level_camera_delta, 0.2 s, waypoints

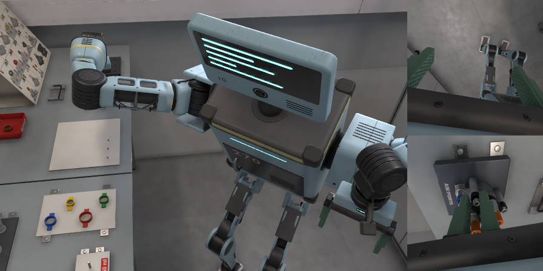R -396 864 1265, -12 98 17, -94 -6 -33, 14. L 340 707 484, 0 100 0, -85 0 53, 110. Base. Camera 951, 2 66 75, 100 -3 0

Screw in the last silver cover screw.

R502500501507445492510 L500500500 B500500500
